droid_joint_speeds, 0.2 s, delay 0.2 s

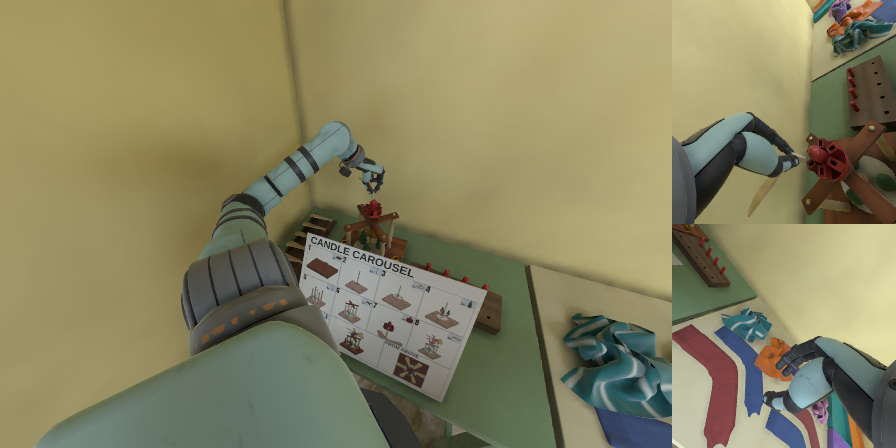R joints 29 83 -13 95 118 -76 -2, 482 -416 334, 9 -3 -100, 80 59 5, 32, tips 13 17 104, 20 61 105, 6 62 105. L joints 1 69 24 96 106 -87 7, 417 529 291, 7 1 -100, -96 27 -7, 0, tips 14 -33 104, 15 -46 105, 5 -38 52. Torso joints 341. Base. Head 61 41. Camera 53 74 678, 34 66 -67, 87 -48 -4

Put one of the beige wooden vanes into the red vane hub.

[0.00, 0.00, 0.00, 0.00, 0.00, 0.00, 0.00, 0.60, 0.000, 0.000, 0.000, 0.000, 0.000, 0.000, 0.000, 0.000, 0.000, -0.01, -0.05, 0.01, 0.06, -0.06, 0.00, -0.25, 0.99, 0.000, 0.000, 0.000, 0.000, 0.000, 0.000, 0.000, 0.000, 0.000, 0.000, 0.000, 0.000, 0.00, 0.00, 0.00]
